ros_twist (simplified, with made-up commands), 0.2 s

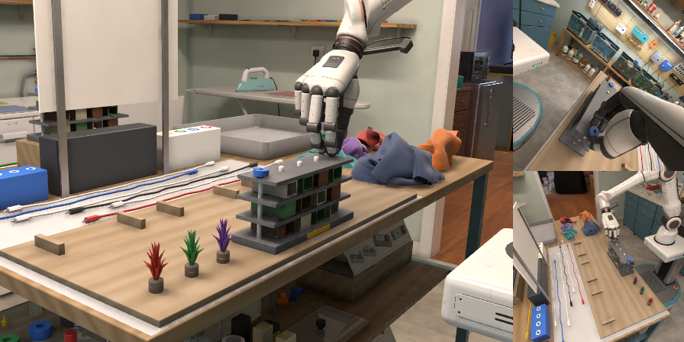R 524 -69 1014, 2 0 -100, -4 100 0, 19, tips 21 45 178, 35 87 179, 9 84 178, -14 57 94, -31 55 85. Base. Camera -74 975 1233, 59 -78 -23, -79 -61 3

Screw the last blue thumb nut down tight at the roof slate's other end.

twist: {linear: {x: 0.000, y: 0.000, z: 0.000}, angular: {x: 0.00, y: 0.00, z: 0.00}}
gripper: {position: 0.005}
thumb: {thumb_x: 0.006, thumb_y: 0.008, thumb_z: -0.015}
index: {index_x: -0.005, index_y: 0.014, index_z: -0.009}
middle: {middle_x: 0.000, middle_y: 0.019, middle_z: -0.007}
ring: {ring_x: 0.000, ring_y: 0.005, ring_z: -0.015}
little: {little_x: 0.004, little_y: 0.000, little_z: -0.011}
cmd_vel: {linear: {x: 0.000, y: 0.000}, angular: {z: 0.00}}
